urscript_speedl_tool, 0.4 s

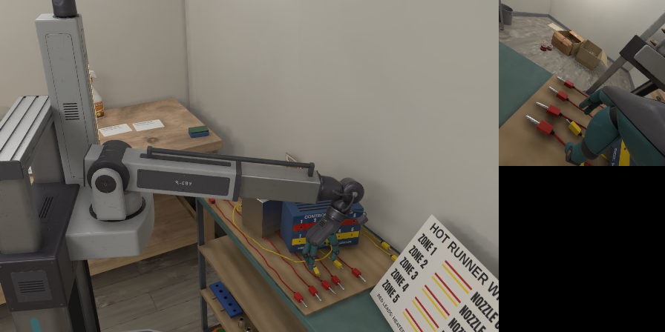R 231 969 1175, 9 99 -8, -91 5 -41, 65, tips 15 8 122, 24 90 123, 6 85 123, -9 32 79, -18 32 70. Base. Camera 1884, 1 48 88, 100 -1 0

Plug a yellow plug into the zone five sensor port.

speedl(in_tool([0.000, 0.000, 0.000, 0.00, 0.00, 0.00]), a=5)
rq_move(143)
set_thumb([0.000, 0.014, 0.000])
set_index([0.000, -0.034, 0.001])
set_middle([0.000, -0.020, 0.000])
set_ring([0.000, 0.000, 0.000])
set_little([0.000, 0.000, 0.000])
set_base([0.000, 0.000, 0.000])
